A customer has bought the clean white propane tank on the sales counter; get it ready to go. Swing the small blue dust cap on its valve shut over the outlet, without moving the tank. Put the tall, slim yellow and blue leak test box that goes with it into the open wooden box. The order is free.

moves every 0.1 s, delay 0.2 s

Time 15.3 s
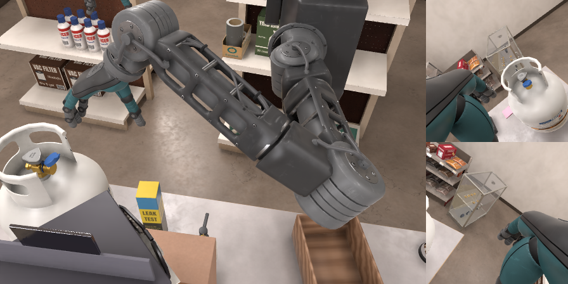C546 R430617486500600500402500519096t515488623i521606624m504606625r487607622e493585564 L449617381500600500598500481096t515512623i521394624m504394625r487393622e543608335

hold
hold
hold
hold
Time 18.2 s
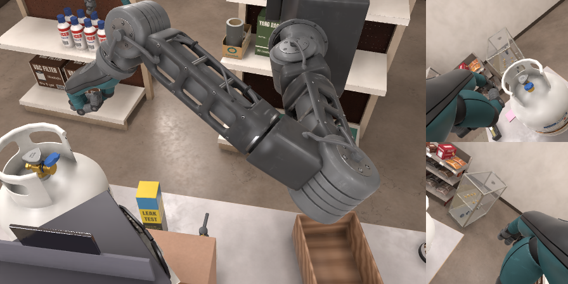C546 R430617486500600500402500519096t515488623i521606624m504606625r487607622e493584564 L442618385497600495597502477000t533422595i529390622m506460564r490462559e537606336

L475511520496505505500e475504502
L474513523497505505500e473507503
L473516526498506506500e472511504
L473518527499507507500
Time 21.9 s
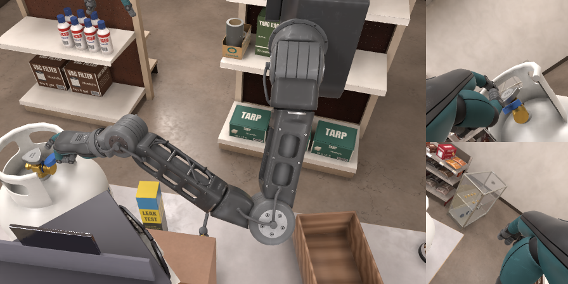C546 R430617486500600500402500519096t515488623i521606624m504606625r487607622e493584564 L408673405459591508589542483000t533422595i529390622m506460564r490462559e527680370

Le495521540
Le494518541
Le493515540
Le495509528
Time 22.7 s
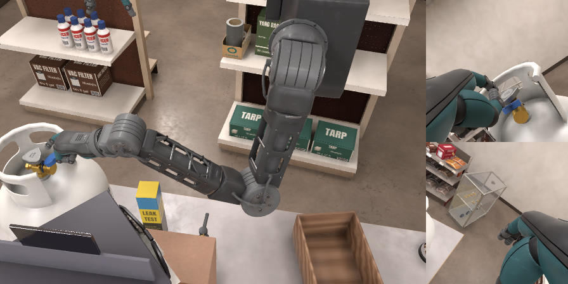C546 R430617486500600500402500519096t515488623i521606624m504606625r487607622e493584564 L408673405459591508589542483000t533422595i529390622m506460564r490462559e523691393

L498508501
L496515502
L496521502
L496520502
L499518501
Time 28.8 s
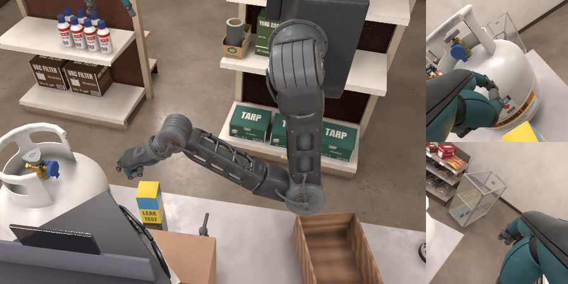C546 R430617486500600500402500519096t515488623i521606624m504606625r487607622e493584564 L447705418496600500600504494000t533422595i529389621m506460564r490462559e554693395

hold
hold
hold
L500500500
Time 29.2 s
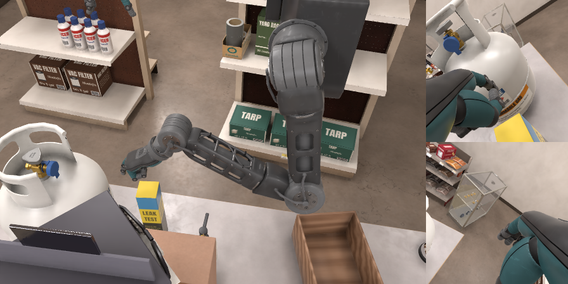C546 R430617486500600500402500519096t515488623i521606624m504606625r487607622e493584564 L448707418500600500600500495000t533422595i529389621m506460564r490462559e553693396

Lt500506508i498501501m500501505r500500501
Lt497528524i496502502m500498526r500503514
Lt491556531i494505503m499474553r499491545
Lt485577521i494504503m499441554r498453561
Lt487556508m499443534r498436547
Lt490538497r499446519
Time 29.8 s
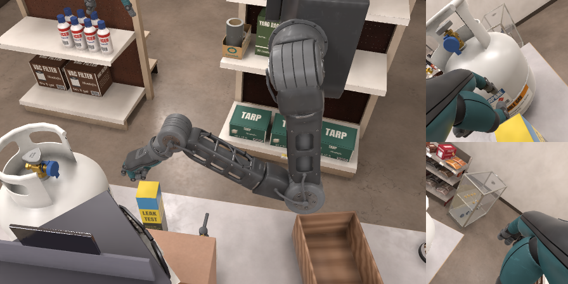C546 R430617486500600500402500519096t515488623i521606624m504606625r487607622e493584564 L448707418500600500600500495023t528460623i524392623m505451606r489463590e553693396

Lt495517496m500481500r499475501
Lr499486498
Lm500493499
Lt500499500i500501500m500501499r500496499
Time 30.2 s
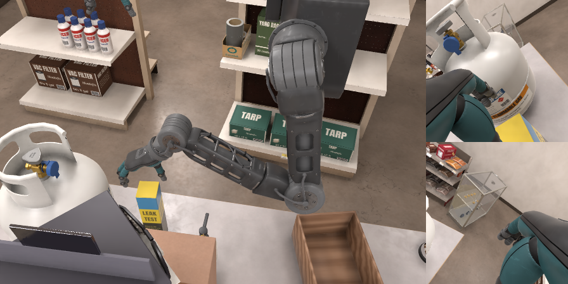C546 R430617486500600500402500519096t515488623i521606624m504606625r487607622e493584564 L448707418500600500600500495096t516510624i521395625m504398626r488401623e553693396

L500504500
L500509500m500502500
L500518500
L500524500t500497501i500498499r500503500e507496493
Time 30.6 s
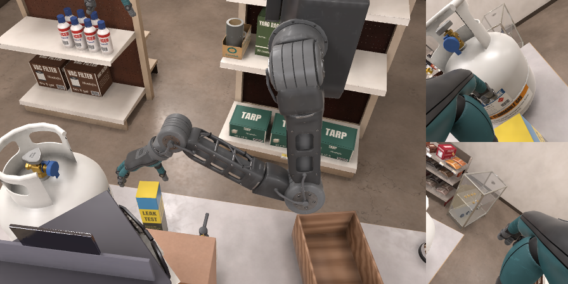C546 R430617486500600500402500519096t515488623i521606624m504606625r487607622e493584564 L448708418500600500600500495096t515510624i521400626m504396625r487395622e554693396

L500529500t500498501m500502500e508496492
L500529499t500496501i500500499m500505500r500504500
L501530500500500500500i500499499r500503500
L500527500t499495500i500498499m500505500r500504500
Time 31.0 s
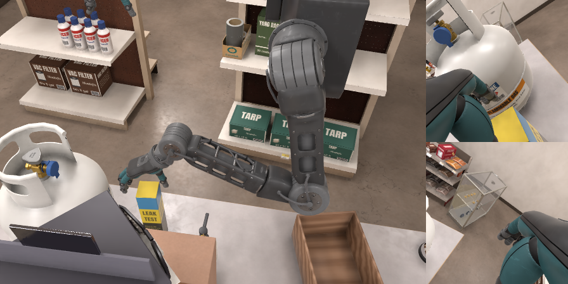C546 R430617486500600500402500519096t515488623i521606624m504606625r487607622e493584564 L448718418500600500600500495093t515508624i521402627m504397625r488398622e557692394

L499521500i500496498r500504500
L500514500
L500507500
Lt500497500i500493498m500501500
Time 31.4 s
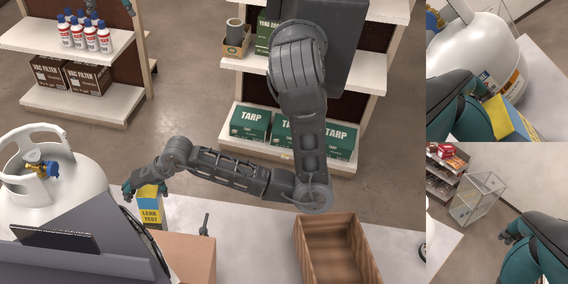C546 R430617486500600500402500519096t515488623i521606624m504606625r487607622e493584564 L448728418500600500600500495083t515503625i521405627m504403625r488403622e559691395

Lt501490501i500498499m500504500
Lt500496500i500497498m500505500r500504500
Lt500497500m500505500
Lt500499499i500495498m500505500
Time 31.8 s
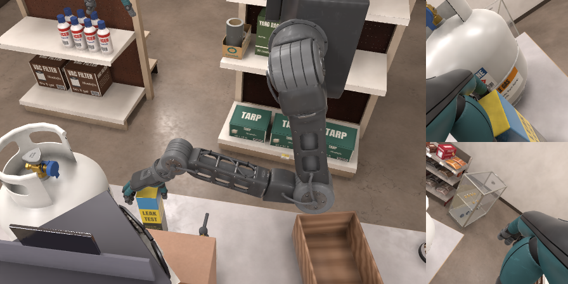C546 R430617486500600500402500519096t515488623i521606624m504606625r487607622e493584564 L448729418500600500600500495077t515497625i521405627m504406625r488404622e559691395

Lt500497500m500505500r500504500
Lt500497500m500505500
Lt500496500i501493498m500505500r500504500
Li501491498m500505500r500504500
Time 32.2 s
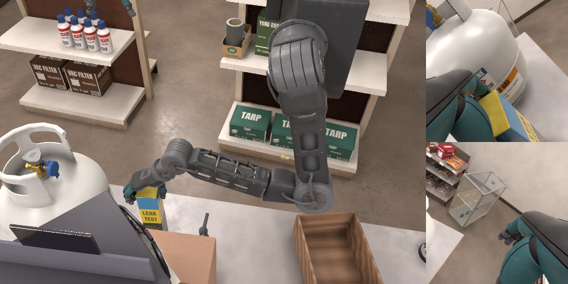C546 R430617486500600500402500519096t515488623i521606624m504606625r487607622e493584564 L448729418500600500600500495071t515495625i520405627m504412625r488409622e559691395

Lt500497500m500505500r500504500
Lt500502500m499505500r500504500
Lm499505500r500504500
Lm500505500r500505500
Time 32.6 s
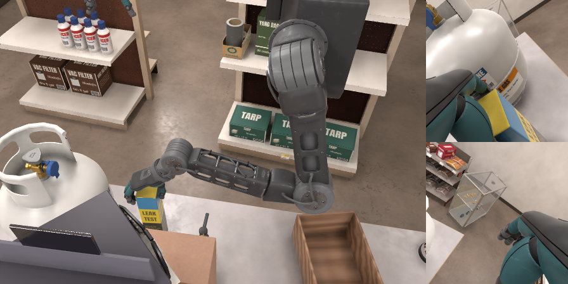C546 R430617486500600500402500519096t515488623i521606624m504606625r487607622e493584564 L448729418500600500600500495069t515492625i521397625m504418625r488414622e559691395

Lt500493500i500505502m500501500r500498500
Lt501484499i499510502m500502499
Lt501476498i499514503m500504499
Lt501481498m500508498
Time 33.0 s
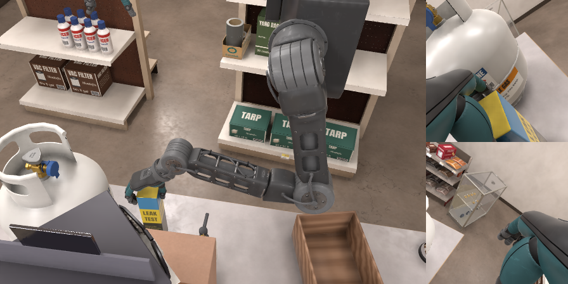C546 R430617486500600500402500519096t515488623i521606624m504606625r487607622e493584564 L448729418500600500600500495068t515492625i521399626m504420626r488416622e559691395

L500500500t500481498i500504500m500511498r500501500
Lt500480497i500501499
hold
Lt500479497i500499499m501509498
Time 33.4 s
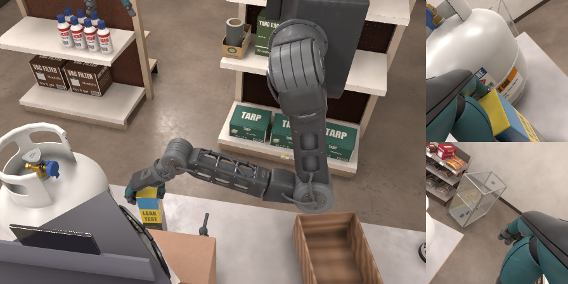C546 R430617486500600500402500519096t515488623i521606624m504606625r487607622e493584564 L448729418500600500600500495059t515489624i520411628m504420625r488415622e559691395

hold
L500498500
L500495500
L500489500
L501483500
L501476502
L501470503
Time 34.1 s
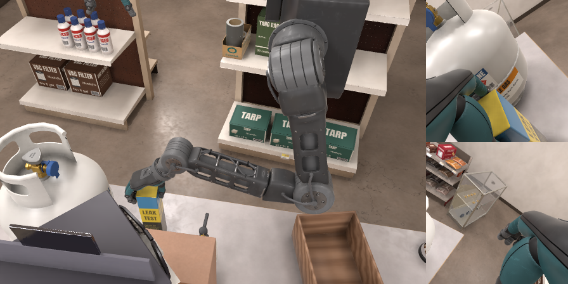C546 R430617486500600500402500519096t515488623i521606624m504606625r487607622e493584564 L448725418500600500600500495059t515489624i520411628m504420625r488415622e559691394

L500465505
L500463505
L500463508
L500464509
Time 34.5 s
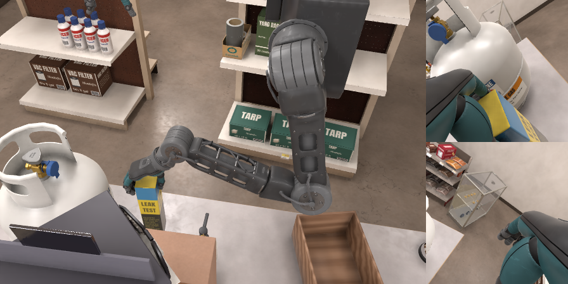C546 R430617486500600500402500519096t515488623i521606624m504606625r487607622e493584564 L448714419500600500600500495059t515489624i520411628m504420625r488415622e556692394

L500465511i501498499
L500467512
L501469514
L501472515
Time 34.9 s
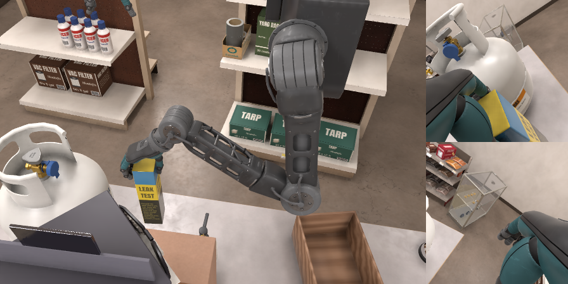C546 R430617486500600500402500519096t515488623i521606624m504606625r487607622e493584564 L449700423500600500600500495059t515489624i521411628m504420625r488415622e548693395

L502476515
L501480514
L501483512
L501486511
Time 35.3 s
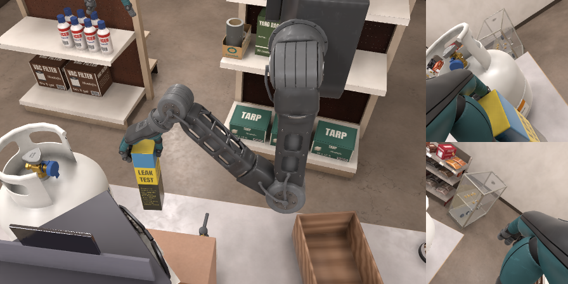C546 R430617486500600500402500519096t515488623i521606624m504606625r487607622e493584564 L449689430500600500600500495059t515489624i521411628m504420625r488415622e540694398

L501490509
L500494506
L500496503
hold
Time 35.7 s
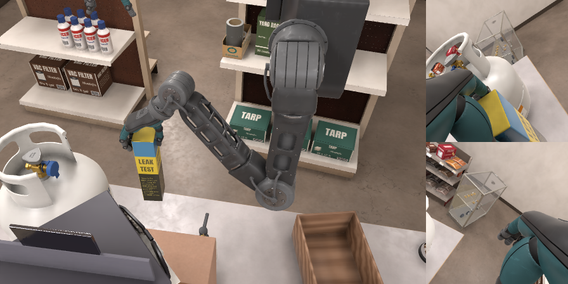C546 R430617486500600500402500519096t515488623i521606624m504606625r487607622e493584564 L450685433500600500600500495059t515489624i521411628m504420625r488415622e536695400

hold
hold
B498500500
B493500500
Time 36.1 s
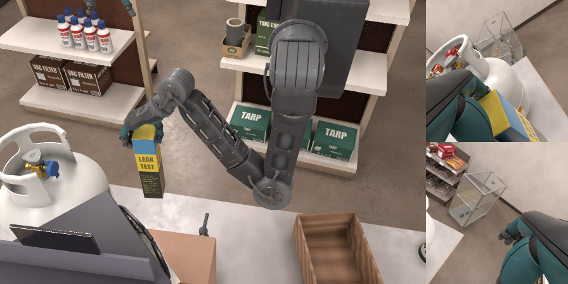C546 R430617486500600500402500519096t515488623i521606624m504606625r487607622e493584564 L450685434500600500600500495059t515489624i521411628m504420625r488415622e536695400

B485500500
B477500500
B468500500
B460500500
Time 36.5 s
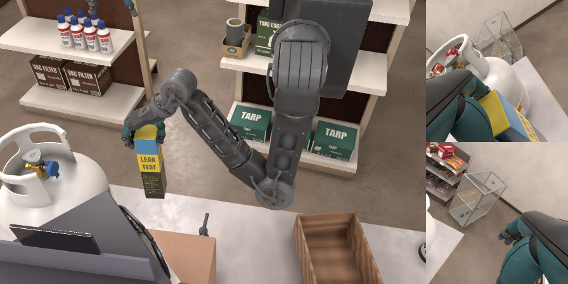C546 R434617486500600500402500519096t515488623i521606624m504606625r487607622e498584563 L453685433500600500600500495059t515489624i521411628m504420625r488415622e540695399

B453501500
B447501500
B441500499
B435500499
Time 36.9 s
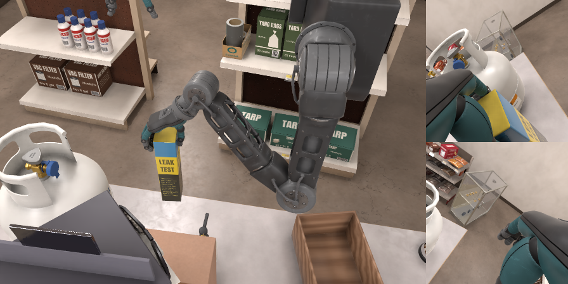C546 R450617482500600500402500519096t515488623i521606624m504606625r487607622e516584559 L469685430500600500600500495059t515489624i521411628m504420625r488415622e558695396

B431501500
B428501500
B425500500
B423500499
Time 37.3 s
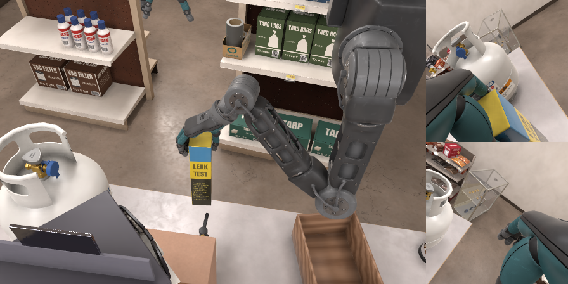C546 R475617477500600500402500519096t515488623i521606624m504606625r487607622e542584554 L495685425500600500600500495059t515489624i521411628m504420625r488415622e584695391

B422500500
B422500500
B423500500
B425501499
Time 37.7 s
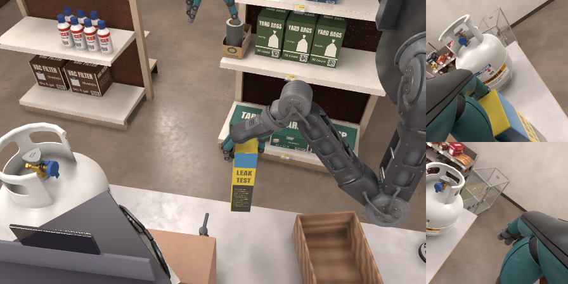C546 R506617472500600500402500519096t515488623i521606624m504606625r487607622e573584548 L525685419500600500600500494059t515489624i521410628m504420625r488415622e615695385

B428501499
B431500500
B435500500
Li501497499m500509499 B441500500
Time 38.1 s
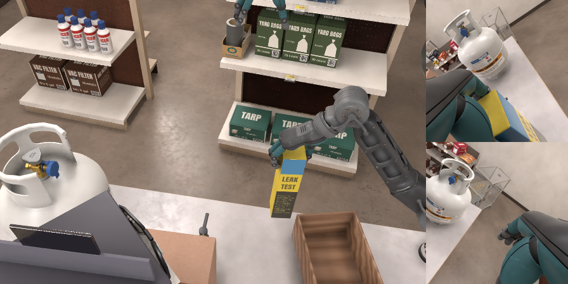C546 R535617466500600500402500519096t515488623i521606624m504606625r487607622e601584543 L554685413500600500600500494059t515489624i521410628m504420625r488415622e643695379

B447500500
B454500500
B461501500
B468500500
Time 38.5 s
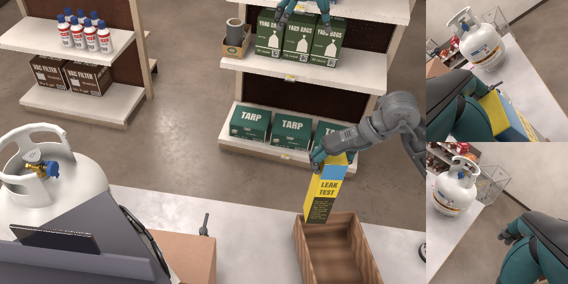C546 R558617462500600500402500519096t515488623i521606624m504606625r487607622e623584538 L577685409500600500600500494059t515489624i522409628m504419626r488415622e665695375

L499499500 B476500500
B484500500
hold
hold
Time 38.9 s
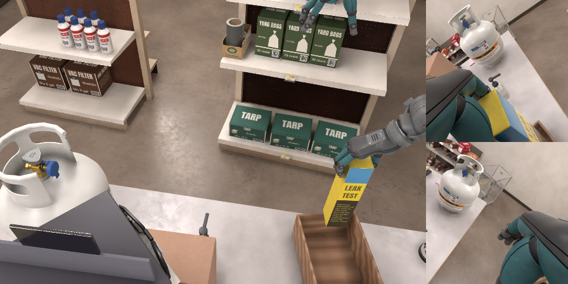C546 R570617459500600500402500519096t515488623i521606624m504606625r487607622e633584536 L589685407500600500600500494059t515489624i522409628m504419626r488415622e675695373

hold
hold
hold
L500500498
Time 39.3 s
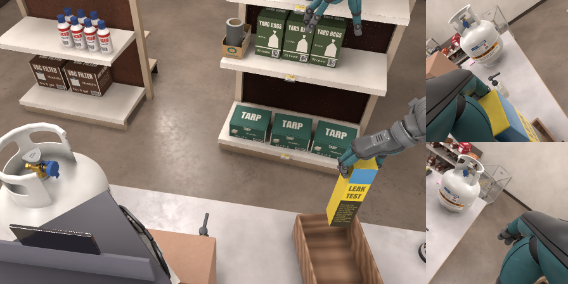C546 R570617459500600500402500519096t515488623i521606624m504606625r487607622e633584536 L590685406500600500600500494059t515489624i522409628m504419626r488415622e675695373

L499500495
L499501491500499500500
L498501488t501481498i499499499
L498503485500498500500
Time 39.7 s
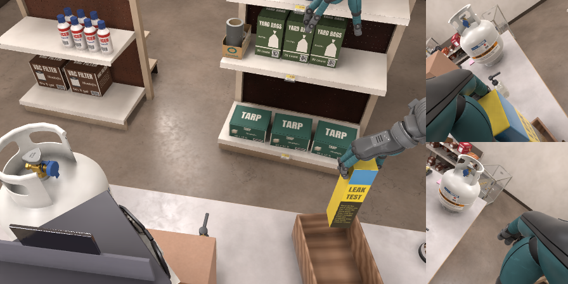C546 R570617459500600500402500519096t515488623i521606624m504606625r487607622e634584536 L589685405500600500600500494059t515489624i522409628m504419626r488415622e676695372

L497505482500498500500
L498508481500497500500
L498510482500497500500
L498514484500497500500
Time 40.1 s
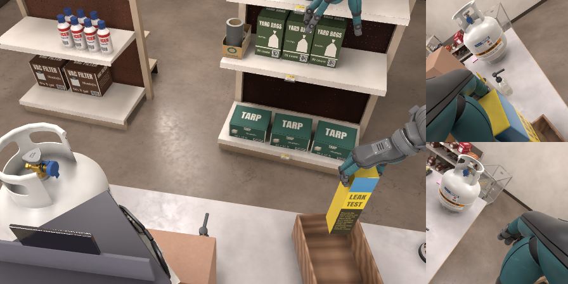C546 R570617459500600500402500519096t515488623i521606624m504606625r487607622e634584536 L589687399500600500600500497059t515489625i521409628m504419626r488415622e679694370

L498518486499497500500
L499522488499497500500
L499525489500497500500
L499527492
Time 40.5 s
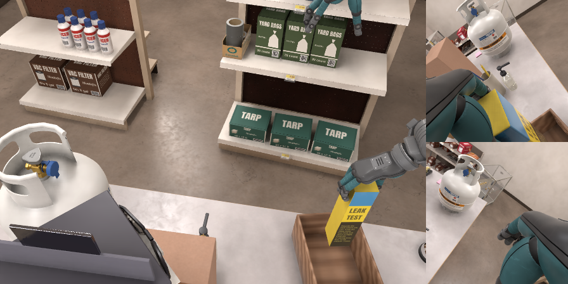C546 R570617459500600500402500519096t515488623i521606624m504606625r487607622e634584536 L588693393500600500600500501059t515489625i521409628m504419626r488415622e685694368

L500529494500498500500
L500530496500498501500e516494488
L500531498500498501500e513493483
L500530498
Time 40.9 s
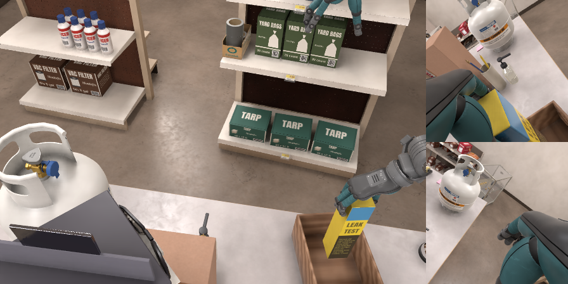C546 R570617459500600500402500519096t515488623i521606624m504606625r487607622e634584536 L588705389500600500600500504059t515489625i521409628m504419626r488415622e692693367

L501528500
L500525500500500500500
L500523500
L499520500
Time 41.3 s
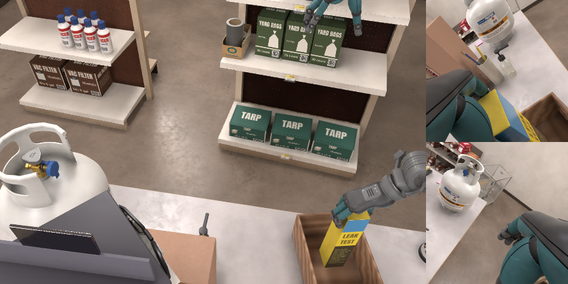C546 R570617459500600500402500519096t515488623i521606624m504606625r487607622e634584536 L588717389500600500600500506059t515489625i521409628m504419626r488415622e697691364

L500517500
L499512499
L499508499
L499504499
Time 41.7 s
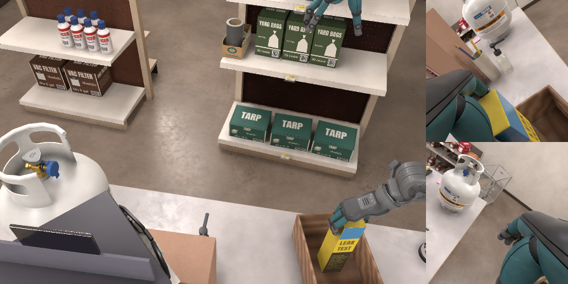C546 R570617459500600500402500519096t515488623i521606624m504606625r487607622e634584536 L587725389500600500600500505059t515489625i521409628m504419626r488415622e698691365

hold
Lt499481497i501499499
L501501499
hold
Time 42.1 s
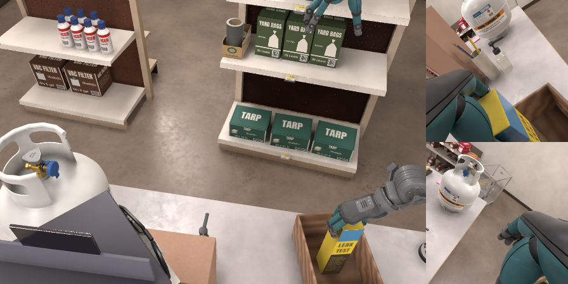C546 R570617459500600500402500519096t515488623i521606624m504606625r487607622e634584536 L587726389500600500600500505059t516489625i521409628m504419626r488415622e698691365

hold
L500502500t500490500i500499500m500505500
Lt501500500i500499500m500501500
Lt500502500i500498500m500498500r500498500
Lt500504500m500496500r500495500
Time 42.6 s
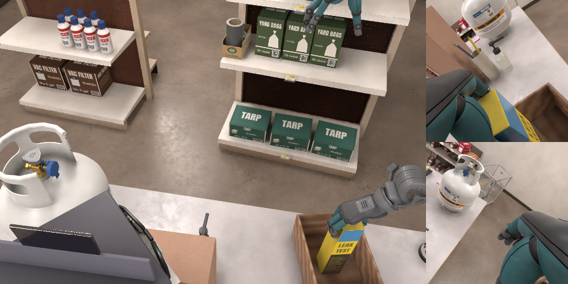C546 R570617459500600500402500519096t515488623i521606624m504606625r487607622e634584536 L587726389500600500600500505061t516489625i521408628m504418626r488415622e698691365

Lt499515499i500496499m500483499r500487500
Lt500524497i500490497m500475499r500483500
Lt500519498i500487496m500481499
Lt500509499i500485496r500491499
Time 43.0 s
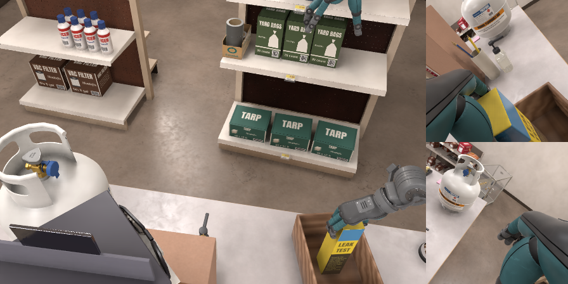C546 R570617459500600500402500519096t515488623i521606624m504606625r487607622e634584536 L587727389500600500600500505076t515499624i521407628m504408626r488406622e698691365

Li500490497
Li500496498
L500498500i500501500
L500493500
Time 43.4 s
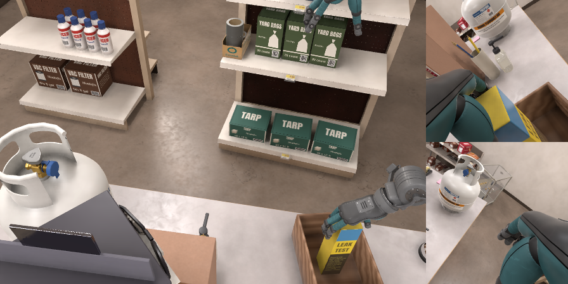C546 R570617459500600500402500519096t515488623i521606624m504606625r487607622e634584536 L587727389500600500600500505096t515513623i521393624m504394625r488394621e698691365

L500487500
L500480501
L500474501
L500468500
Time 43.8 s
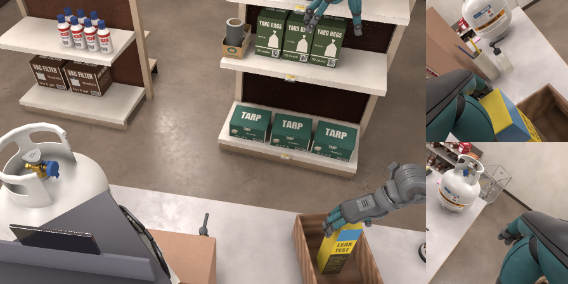C546 R570617459500600500402500519096t515488623i521606624m504606625r487607622e634584536 L587724389500600500600500505096t515513623i521395624m504394625r488393621e698691365

L500464499
L500461500
L500461500
L500462499
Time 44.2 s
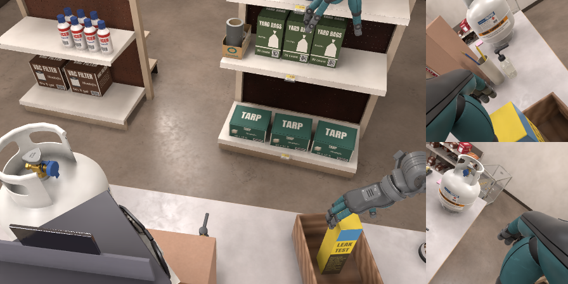C546 R570617459500600500402500519096t515488623i521606624m504606625r487607622e634584536 L587711389499600500600501505096t515513623i521395624m504394625r488393621e693692364

L500465499
L501469499
L500475499
L500482499
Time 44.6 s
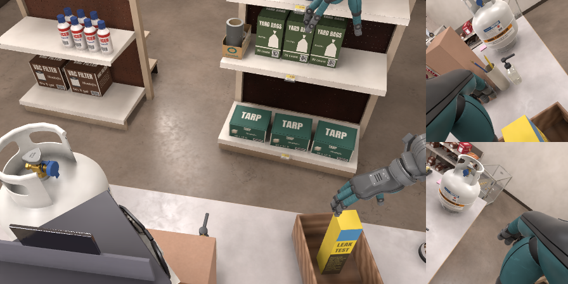C546 R570617459500600500402500519096t515488623i521606624m504606625r487607622e634584536 L587696389499600500600501505096t515513623i521395624m504394625r488393621e686692363

L499490500
hold
L500499500
hold
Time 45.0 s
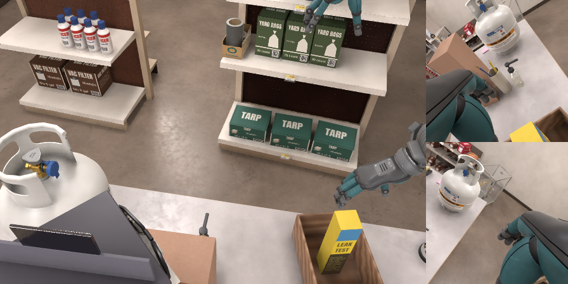C546 R570617459500600500402500519096t515488623i521606624m504606625r487607622e634584536 L587689388500600500600500505096t515513623i521395624m504394625r488393621e682692363

hold
hold
hold
hold
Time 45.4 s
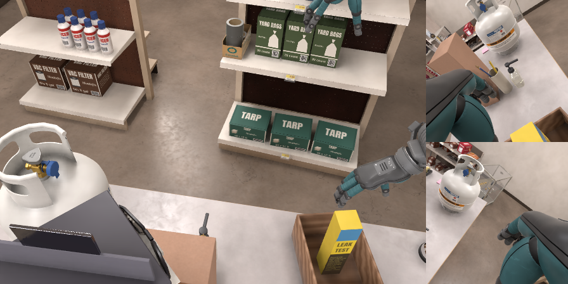C546 R570617459500600500402500519096t515488623i521606624m504606625r487607622e634584536 L587689388500600500600500505096t515513623i521395624m504394625r488393621e682692363

hold
hold
hold
hold
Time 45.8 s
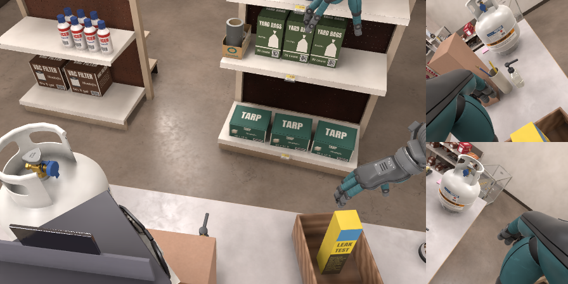C546 R570617459500600500402500519096t515488623i521606624m504606625r487607622e634584536 L587689388500600500600500505096t515513623i521395624m504394625r488393621e682692363

done
